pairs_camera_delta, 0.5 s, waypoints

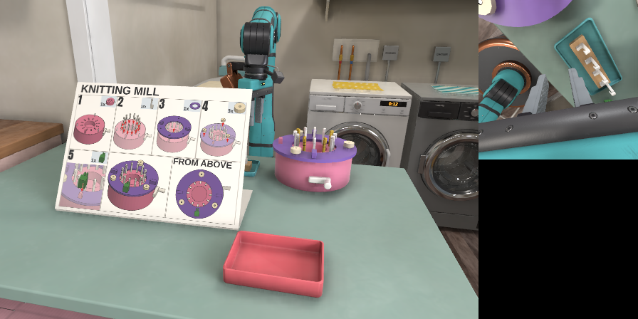R 44 -114 1047, -2 94 35, -59 27 -76, 32. Camera 399, 1 -94 -35

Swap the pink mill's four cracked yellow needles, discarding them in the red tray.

position x=+127 y=-6 z=-15 rotation rx=+0.4 ry=-2.4 rz=-1.7
